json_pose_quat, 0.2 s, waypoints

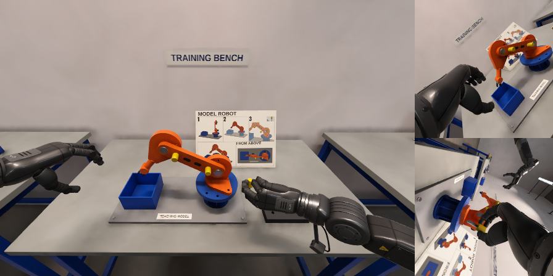R 442 -142 984, 91 28 -29, -27 96 10, 15, tips 16 33 124, 24 62 125, 6 63 125, -10 43 56, -22 42 51. L 390 304 1086, 39 -18 -91, -82 39 -43, 60, tips 15 -9 124, 21 -84 125, 5 -84 125, -12 -85 121, -27 -87 109. Base. Head 0 29. Camera 117 0 1368, 84 0 -54, 0 -100 0
{"right": {"position": [0.442, -0.142, 0.984], "rotation": [0.583, -0.078, 0.800, 0.121], "gripper": 0.015, "thumb": [0.016, 0.033, 0.124], "index": [0.024, 0.062, 0.125], "middle": [0.006, 0.063, 0.125], "ring": [-0.010, 0.043, 0.056], "little": [-0.022, 0.042, 0.051]}, "left": {"position": [0.390, 0.304, 1.086], "rotation": [0.119, -0.521, 0.825, -0.182], "gripper": 0.060, "thumb": [0.015, -0.009, 0.124], "index": [0.021, -0.084, 0.125], "middle": [0.005, -0.084, 0.125], "ring": [-0.012, -0.085, 0.121], "little": [-0.027, -0.087, 0.109]}, "base": [0.000, 0.000, 0.000], "head": [-0.002, 0.500]}

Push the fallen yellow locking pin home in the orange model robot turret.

{"right": {"position": [0.450, -0.116, 0.986], "rotation": [0.629, -0.108, 0.759, 0.132], "gripper": 0.000, "thumb": [0.016, 0.043, 0.121], "index": [0.023, 0.057, 0.123], "middle": [0.006, 0.058, 0.123], "little": [-0.021, 0.041, 0.051]}, "left": {"position": [0.389, 0.304, 1.086], "middle": [0.004, -0.084, 0.125], "little": [-0.027, -0.086, 0.109]}}
